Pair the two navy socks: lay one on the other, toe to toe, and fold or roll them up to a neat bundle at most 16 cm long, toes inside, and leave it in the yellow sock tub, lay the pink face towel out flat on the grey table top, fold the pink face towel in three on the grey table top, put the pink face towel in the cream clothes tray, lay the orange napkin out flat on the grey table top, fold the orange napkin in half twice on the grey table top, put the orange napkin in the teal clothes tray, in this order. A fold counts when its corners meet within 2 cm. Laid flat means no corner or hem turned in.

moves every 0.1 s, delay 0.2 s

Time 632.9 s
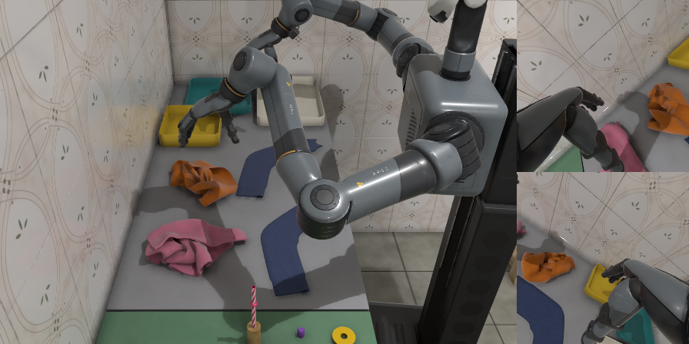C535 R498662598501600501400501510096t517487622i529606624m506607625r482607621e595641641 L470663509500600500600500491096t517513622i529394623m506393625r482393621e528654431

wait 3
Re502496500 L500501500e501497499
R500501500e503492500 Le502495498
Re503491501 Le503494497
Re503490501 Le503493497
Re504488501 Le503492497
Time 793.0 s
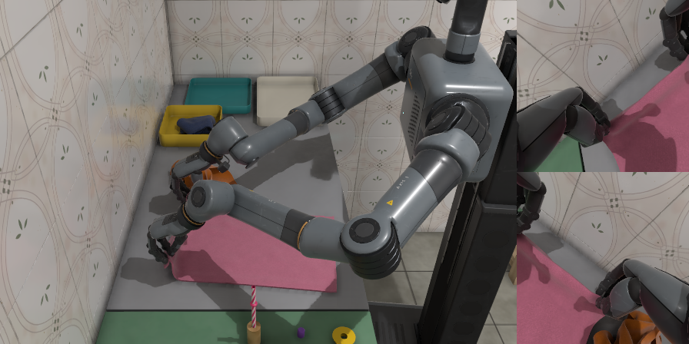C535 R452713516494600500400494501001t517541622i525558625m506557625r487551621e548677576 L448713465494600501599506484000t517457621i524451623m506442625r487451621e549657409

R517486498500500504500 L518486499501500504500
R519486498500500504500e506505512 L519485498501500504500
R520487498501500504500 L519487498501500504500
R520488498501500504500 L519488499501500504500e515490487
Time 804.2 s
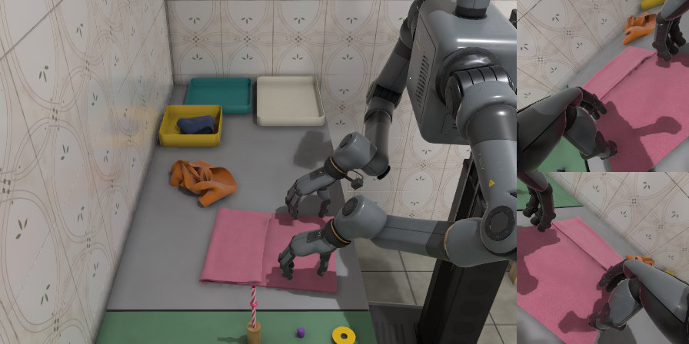C535 R535722509496600500400496501049t517513624i526579625m506578624r485579621e595677594 L531721458494600501598506483045t517482623i526421625m506420625r485421621e601630389

R521507498500500501500t500509499i500495500m500498500 L521508498t500501500i500501500m500501500
R516507498t500503500i500499500m500501500 L516507498
R509505499t500505500i500498500m500499500 L509505499500500500500i500497500
Rt500497500i500503500m500501500
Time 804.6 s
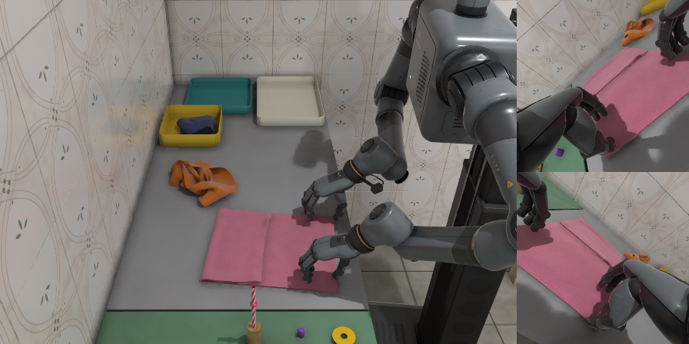C535 R544724508493600501400493501041t517518623i526575625m506577624r485578621e600677595 L540724457492600501598509484043t517482623i526424625m506422624r485422621e607629389

Rt500498500
hold
hold
R500501500 L500500500
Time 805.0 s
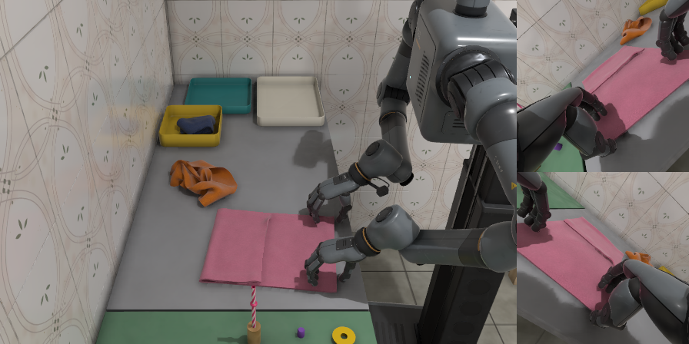C535 R545725508493600501400493501045t517516624i526577625m506578624r485578621e600677595 L540725457491600501598509484046t517485624i526422625m506422625r485422621e608629389

R500502500 L500501500
R500502500 L500502500
R500503500 L499503501
R500503500 L499503501
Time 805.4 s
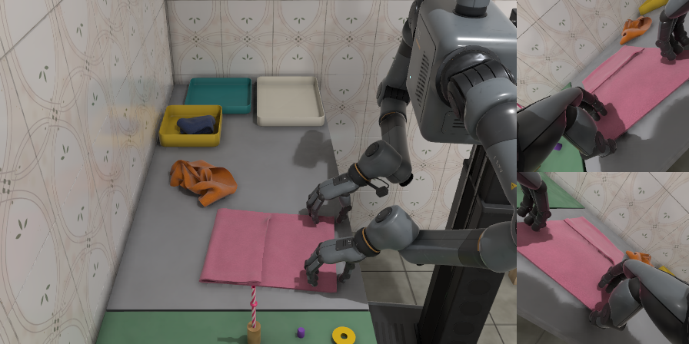C535 R545726508493600501400493501046t517516624i526578625m506578624r485578621e600677595 L540725456492600501598509484046t517485624i526422625m506422625r485422621e608629389

R500503500 L500502500
R499502500 L500502500
R499502500 L500502500
hold
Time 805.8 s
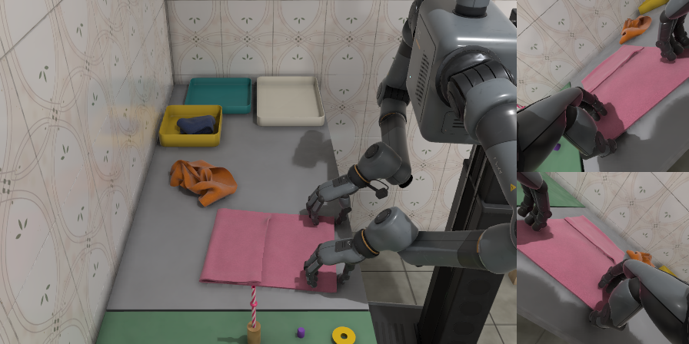C535 R544727508493600501400493501046t517516624i526578625m506578624r485578621e600677594 L540726457492600501598509484046t517485624i526422625m506422625r485422621e608631390

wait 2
R500500500t500505500i500495500m500495500r500495500 L499500500t500494500i500505500m500505500r500505500
R498500500 L498500500
R496500500t500505500i500495500m500495500r500495500 L497500501i500505500m500505500r500505500
R496500500t500505499m500499500r501494500 L496500501t500498500i500501500m500501500r501506500
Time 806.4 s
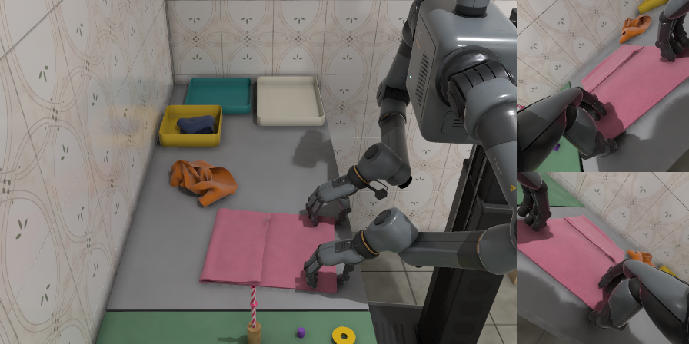C535 R544727508493600501400493501041t517518624i526575625m506575624r485576621e600677594 L540727457492600501598509484041t517482624i526424625m506424625r485424621e608631390

R497501500t501515497i499492499m500496499r501494500 Lt501491498i500505499m500503499r501506500
Rt500501500i500499500m500499500r500498500 L499500500t500499500i500501500m500501500r500502500
Rt501507499i500495499m500497500r500497500 Lt500493499i500504500m500503500r500503500
Rt501510497i499493498m500495499r500496500 Lt499503501i500499501m500500501r500497500
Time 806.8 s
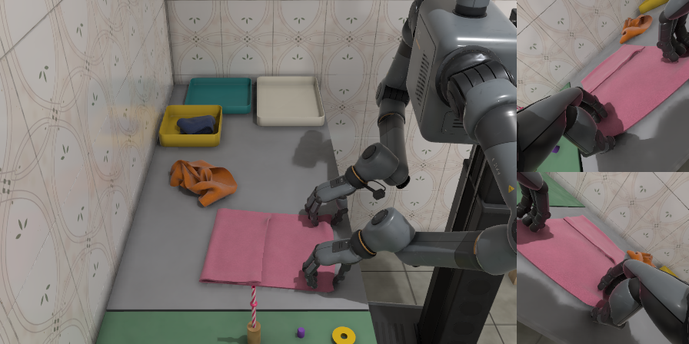C535 R543728508493600501400493501026t517528622i526569624m506571624r485569621e599677594 L539727457492600501598509484030t517476623i526429624m506428624r485431621e607632390

Rt501508498i500494499m500496499
Rt500505499i500496500m500496500r500496500 Lt500500501i500502500m500502500r500503500
R498501501t501510497i499494499m500495499 L498500501t500496500i499506500m500506500
R497502501t501516494i499490497m500493498r500497500 L497500501t500495500
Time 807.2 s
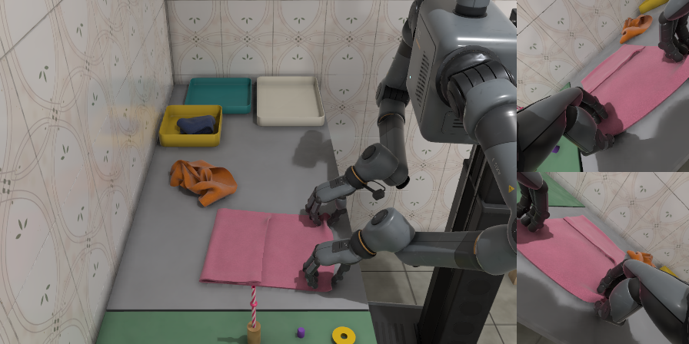C535 R543728508493600501400493501013t518535621i525563623m506567623r486565621e599677594 L539727457492600501598509484031t517477624i526429625m506429625r485429621e607632390

R496503500t501514495r500497500 L496500501t500496499i500502499m500501499r500505500
R496503500t501507499i500494499m500496500r500497500 L496500501t501489498i500505499m500502499r500505500
Rt500503500i500496500m500498501 Lt500499500i500502500m500501500r500502500
Rt500501501i500497500r500497500 Lt500496499i500504500m500503500r500504500
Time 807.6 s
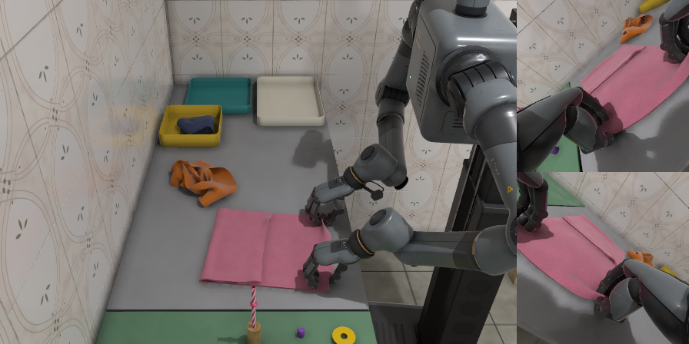C535 R541728508493600501400493501003t518541619i525559622m506562622r486561621e599677594 L537727457492600501598509484021t517472623i525435624m506434624r486436621e606632390

Rt499499501i500498500r500497500 Lt499504501i500498500m500501500r500497500
Rt499498501i500499500r500497500 Li500498500
Rt499497501r500498500 Lt500503501
Rt499497501i500501500
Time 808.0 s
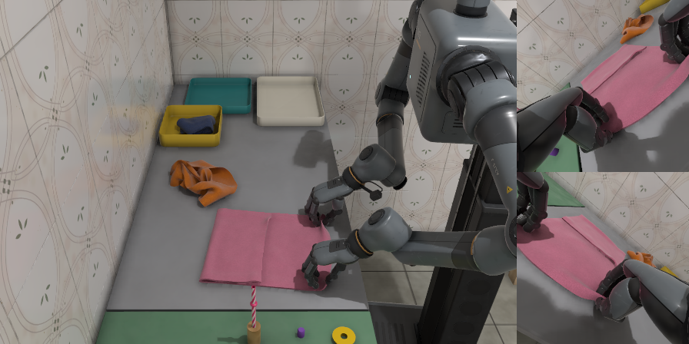C535 R541728508492600500400492501004t518539621i525558623m506561623r486558621e599677594 L537727457491600501598509484017t517470623i525436624m506436624r486437621e606633390

Rt500496501i500501501m500500501
Ri500502501
Rt500497501m500501501
Rt500497501r500499500 Lt500502500i500498500m500498500r500498500
L498500500t500507500i501493500m500492500r499493500
L496500501t500511500i501489500m500488500r499490500
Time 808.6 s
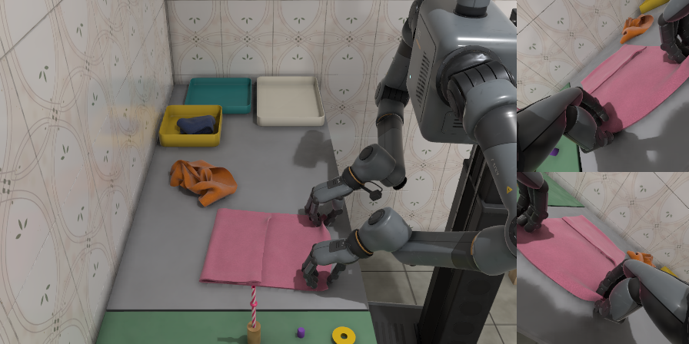C535 R541728508492600500400492501008t517535622i525558624m506560624r487557621e599677594 L537727457491600501598509484019t517471624i525435624m506436624r486435621e606633390

L495500501r499491500
L495499501
Ri500503501 L495499501
L496500501
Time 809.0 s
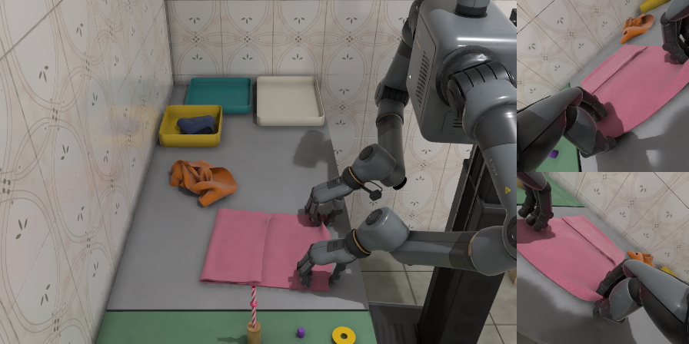C535 R541728508492600500400492501008t517535623i525558624m506560624r487556621e599677594 L535727458492600501598509484041t517481624i526425624m506424624r485424621e606633390

L497502500
L499503500
L500503500
hold
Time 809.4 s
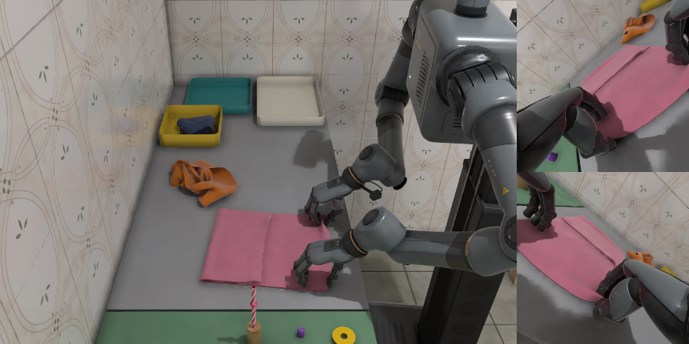C535 R541728508492600500400492501009t517535623i525559624m506561624r487556621e599677594 L534727458491600501598509484042t517482624i526424624m506424624r485424621e605634391

hold
R500503500 Lt500501500
hold
hold
L500503500
Lt501501500
L500502499
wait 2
Lt501500500i500501500m500501500r500502500
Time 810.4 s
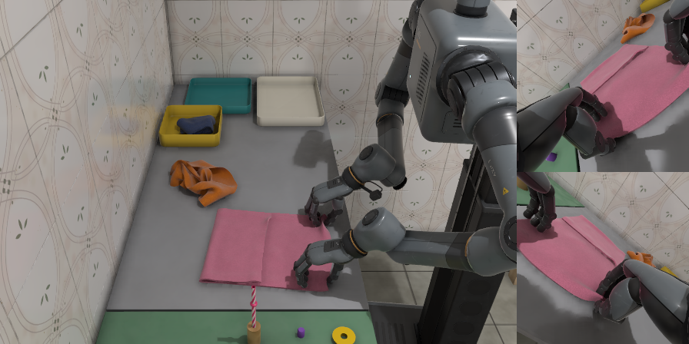C535 R541728508492600500400492501009t517534623i525559624m506561624r487556621e599677594 L534727458492600501598508484042t517482623i526424624m506424624r485424621e605634391

Lt500499500m500500501r500505500
L500503500500500499500t501490499i500505500m500502500
L499503500500500498500t502480496i499510498m500505499
L499503499499500497500t503472493i499514497m500508498r500502500
Lt502480495i499512498m500508499r500504500
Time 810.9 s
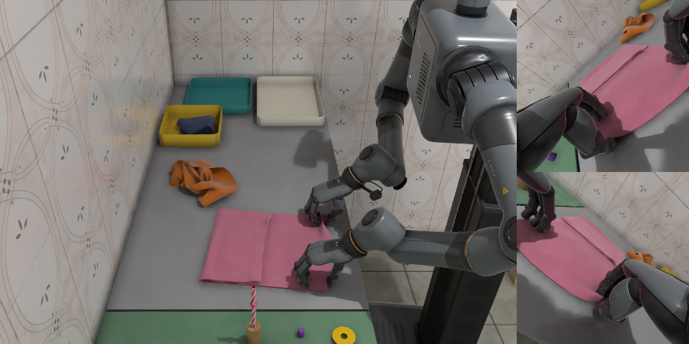C535 R541728508492600500400492501009t517534623i525559624m506561624r487556621e599677594 L534728458494600501598506484024t518470621i526431624m506427624r485429621e604634391

L500501500t500494499i500506499r500505500
Lt499505503i500501501r501506500
Lt499508504r500505500
Lt499508503i500499501m500501501r500504500
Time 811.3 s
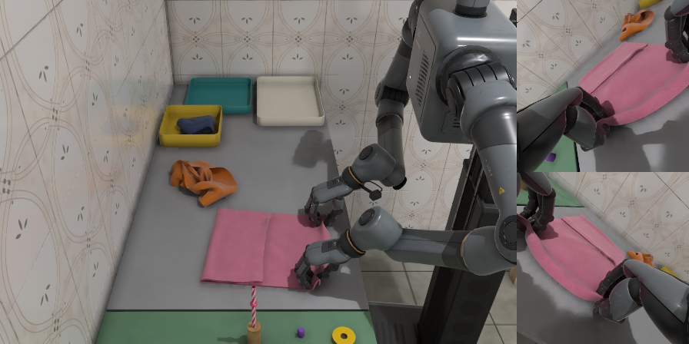C535 R541728508492600500400492501010t517534623i525559624m506561624r487556621e599677594 L534728458495600501599505484008t518459619i525437623m506433623r486434621e603634391

Lt500500501i500503500m500503501r500504500
L500502499t500496499m500503500
L500503499t500496499m500503500
Lt500499500r500502500
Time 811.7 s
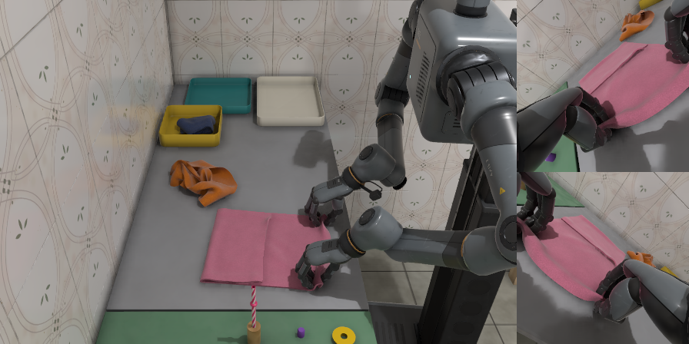C535 R541728508492600500400492501010t517534623i525559624m506561624r487556621e599677594 L534728458495600501599505484010t518464622i525438624m506435624r486439621e603634390

Lt499503501i500501500r500502500
L501503499t499504501i500500501
hold
Lt500503501i500499501m500500501r500501500
Li500499500
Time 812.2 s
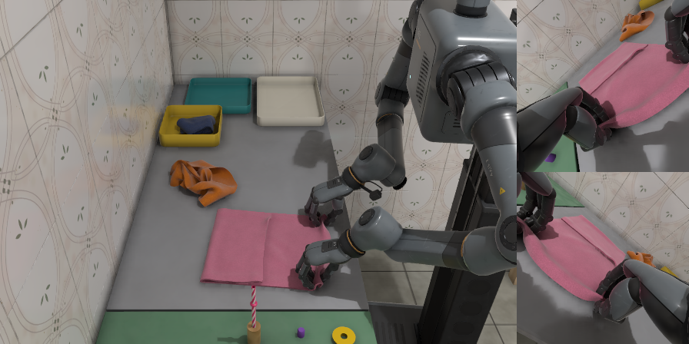C535 R541728508492600500400492501010t517534623i525559624m506561624r487556621e599677594 L534728458494600501598506484012t517466622i525439624m506437624r486441621e603634391

Lt500502501r500501500
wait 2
Rt500504499i500498499m500499500 Lt500495499i500502500m500502500
Rt501514496i499493498m500496499 Lt501485495i499508498m500505499
R499503501t502523491i499487495m500493498 L501503499t503475490i499513495m500508497
R499502500t503523490i499487495m500493497r500499500 L501502499t503477490i499514495m500508497r500501500
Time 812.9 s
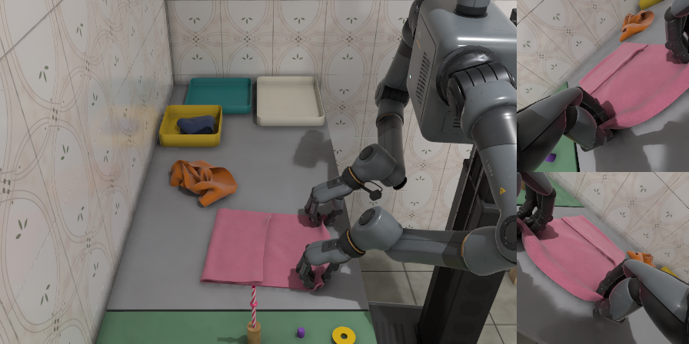C535 R541728508492600500400492501005t517537622i525558624m506560624r487556621e598677594 L534728458494600501598506484007t517463622i525440624m506438624r486442621e603634391

R499502500t503523490i499487495m500493498 Li499514495r500502500
Rr500499500
Ri499486495m500493498r500499500 Lt502480491m500507498
R500503501t503523489m500492497r500498500 Li499515495r500501500
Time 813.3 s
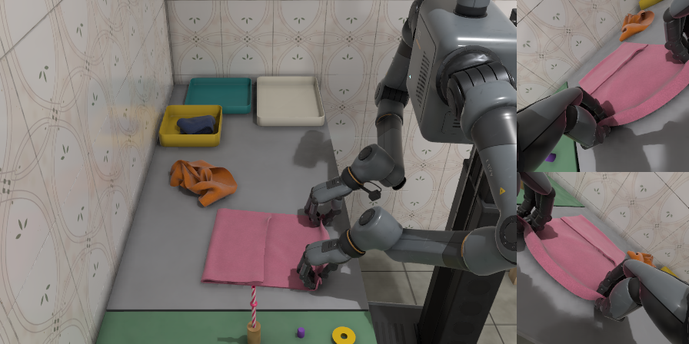C535 R540728508492600500400492501002t517539622i524557624m506558624r487554621e598677593 L534728458495600501599505484002t518459621i525441624m506440624r487444621e603634391

Rt503524489i499485494 Lt503479490m500508497r500501500
Rm500492497 Lr500502500
Rr500499500 Li499516494
Lt503478490m500508497
hold
R499499501i499485494 L500500499
R497493501501500499500 L498494499r500501500
R494485501500500498500t503525489m500492497r500499500 L496485500500500499500m500508497
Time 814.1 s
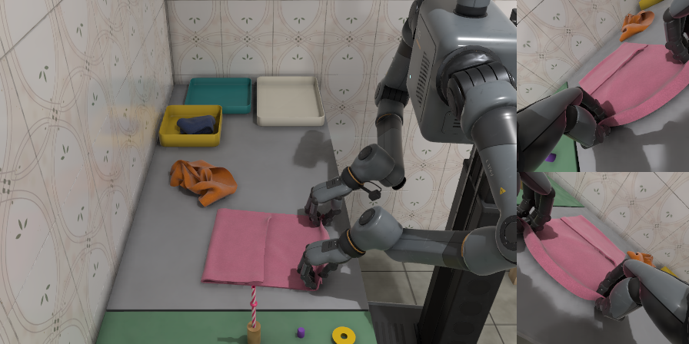C535 R540728508493600500400493501001t517539622i524557624m506558624r487553621e598677594 L534727458495600501599505484001t518459621i525441624m506441624r487446621e603634390

R492478501500500497500 L494478501
R492476501500500496500i499484494 L493474501500500498500t503477490
R492475501m500491496 L493472500i499517494
R490475501500500498500t503525488r500499500e489498498 L492472500499500498500
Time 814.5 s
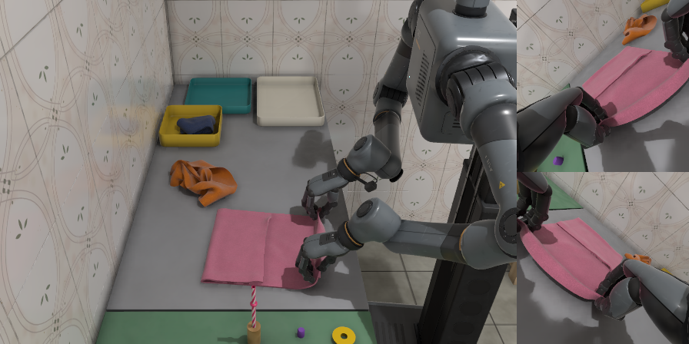C535 R537720508497600501400497501001t517539622i524557624m506557624r487552621e597677593 L532719458496600501599504484001t518459622i525441624m506441624r487447621e600628388

R489476501501499498500t503526488i499484493 L491475501499500497500t503477489i499518493m500509496r500501500
R486477502501500497500 L488477502499500497500t503476489
R482478502500500497500 L486479503
R482482502 L485482502500500498500r500501500
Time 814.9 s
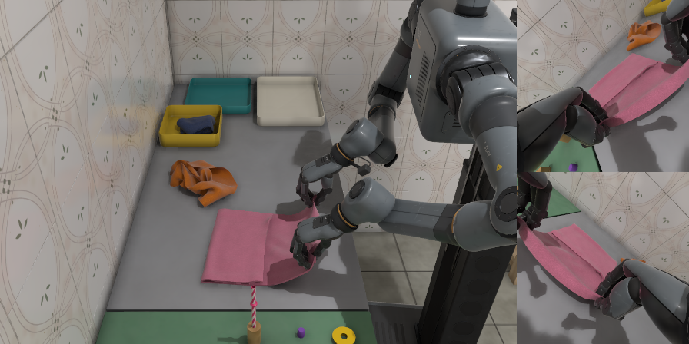C535 R532708509501600501400501501001t517539623i524556624m506557624r487551621e592676591 L527707458500600500599500484001t518459622i525441625m506442624r487447621e595619387

R485485502500500499500 L486486501500500498500m500509496
R491491502500500499500i499484493 L490491501
R496496501
hold
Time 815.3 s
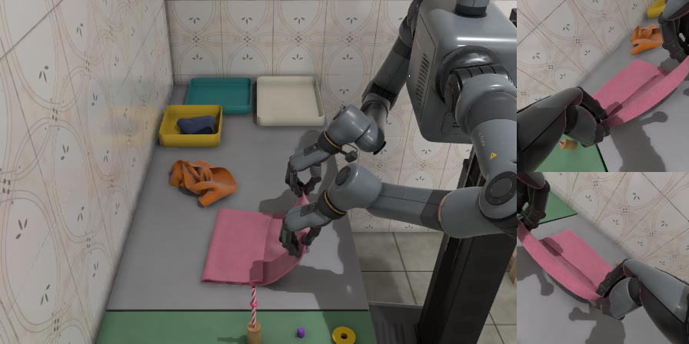C535 R526703510503600501400503501001t517539623i524556624m506557624r487551621e588676590 L522702459502600500599498484001t518459622i525441625m506442624r487448621e591615387

hold
hold
L500500500
hold
R499500500 L499499500
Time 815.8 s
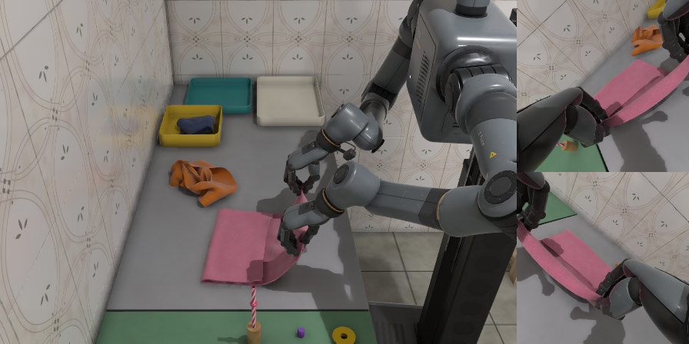C535 R526703510503600501400503501001t517539623i524556624m506557624r487551621e588676589 L522702459502600500599498484001t518459622i525441625m506442624r487448621e591615387

R495498501500500499500 L496498500500500499500
R489496501500500498500 L490496500499500498500
R482494502500500497500 L482494501499500497500
R476492502499500496500e483496495 L477494502499500496500
R472493503499500496500 L474495503499500496500
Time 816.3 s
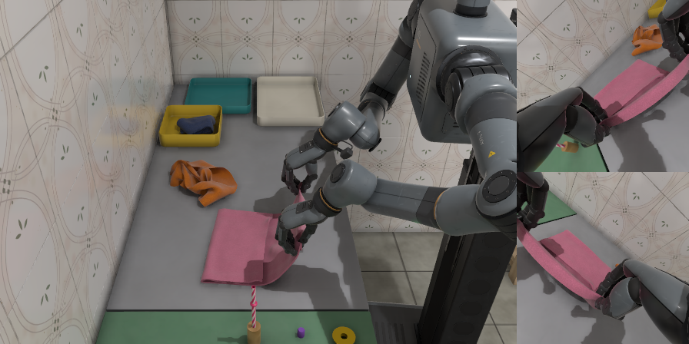C535 R523702510505600501400505501001t517539623i524556624m506557624r487551621e585675588 L519701459504600499599496484001t518459622i525441625m506442624r487448621e588616387

R471495504500500495500 L472496503499500495500e478510506
R470497504500500495500 L471497503499501495500
R470500503500500494500 L470499503499501495500
R470504503500500494500 L471503503499500494500
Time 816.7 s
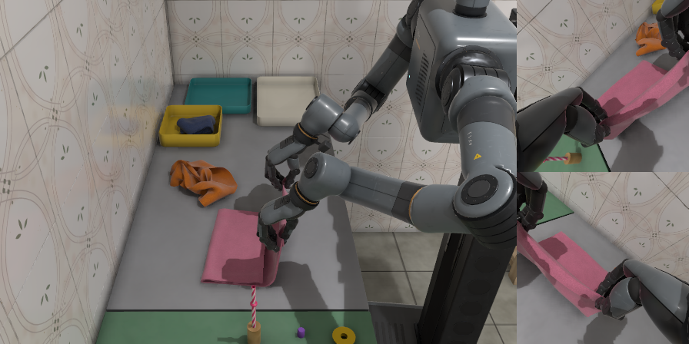C535 R511699511512599501401512501001t517539623i524556624m506557624r487551621e577673585 L508699460511599498598488484001t517459622i525441625m506442624r487448621e579620389

R470507503500500494500 L471507503499500494500
R471510503500500494500 L472511503499500494500
R473513503500500495500 L473513503499500494500
R474515503499500495500e481488497 L475516503499500494500
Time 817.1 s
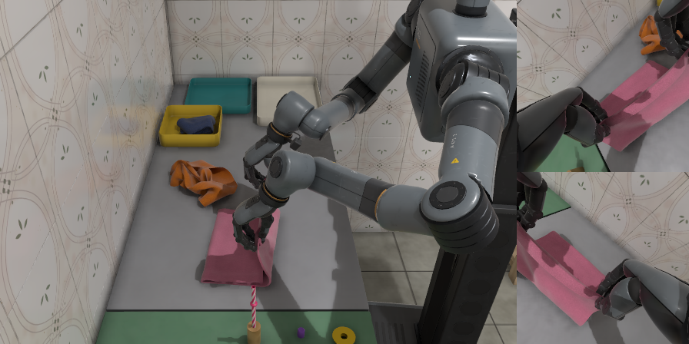C535 R499701512521598501402521501001t517539623i524556624m506557624r487551621e569670580 L495701461520598497596479483001t517459622i525441625m506442624r487448621e569628395

R476517504499500494500e477484501 L476518503498500495500
R477520504500500494500 L478519503498500495500
R480522502500500495500e482486495 L480520503499500495500
R483522501500500496500e483486497 L483522502499500495500t503475488
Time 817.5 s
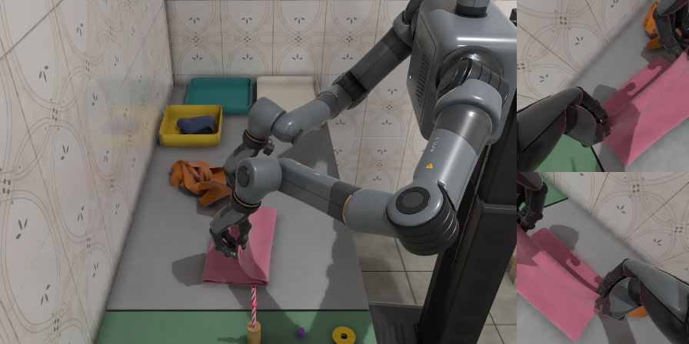C535 R488708514530595501405530501001t517539623i524556624m506557624r487551621e560664578 L485708462529595495594470484001t517459622i525442625m506442624r487448621e559635402

R487520502500501496500 L486521501499500496500
R491516502499501497500 L490517501499500497500
R494511501499500498500 L493511500
R498506501 L497505500500500500500
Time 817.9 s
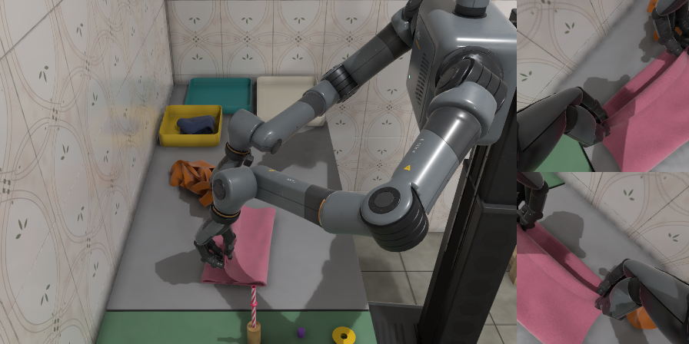C535 R481718514538593500407538501001t517539623i524556624m506557624r487551621e555660575 L478718463537593493591462484001t517459622i525442625m506442624r487448621e553640410

R500502500
hold
L501500500
hold
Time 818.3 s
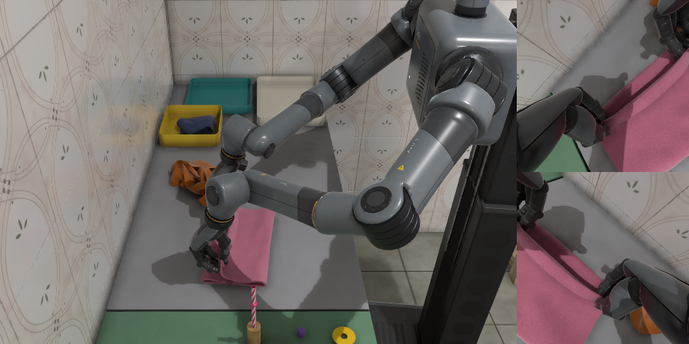C535 R480720514538592500408538501001t517539623i524556624m506557624r487551621e554659574 L477719463537593493591462484001t517459622i525442625m506442624r487448621e552641411

L500500500
L499500500
R498502500 L497502500500499499500
R495504501501500499500 L494504500500499498500
R494505501501499498500 L493504501500500497500
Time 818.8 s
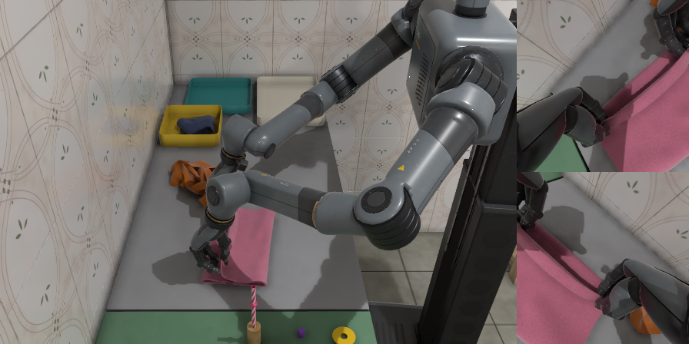C535 R480720514538592500408538501001t517539623i524556624m506557624r487551621e554659574 L477719463537593493591462485001t517459622i525442625m506442624r487448621e552641411

R494504500500499498500 L493504500499500498500
L495502500
hold
hold
